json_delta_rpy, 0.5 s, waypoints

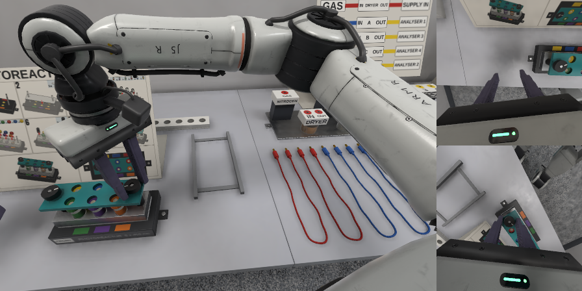R 435 17 125, 0 0 -100, -48 88 1, 37. L 496 290 109, 1 0 -100, -17 -98 0, 60. Base. Head -25 43. Camera 145 -35 450, 67 -31 -68, -42 -91 0

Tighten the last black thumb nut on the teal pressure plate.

{"right": {"position": {"x": -0.1, "y": 0.1, "z": 0.0}, "rotation": {"roll": -0.3, "pitch": -0.3, "yaw": 26.6}}, "left": {"position": {"x": 0.1, "y": -0.1, "z": 0.3}, "rotation": {"roll": 0.0, "pitch": 0.0, "yaw": -0.1}}}
